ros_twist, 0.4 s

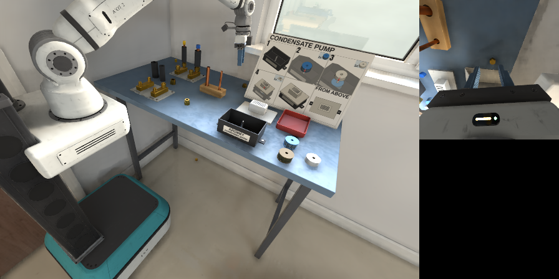R 730 -254 929, 3 -13 -99, 97 23 0, 42. Camera -177 -624 1222, 67 36 -64, 54 -84 9

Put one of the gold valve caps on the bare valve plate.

twist: {linear: {x: 0.033, y: -0.058, z: -0.099}, angular: {x: 0.01, y: -0.02, z: -0.34}}
gripper: {position: 0.042}
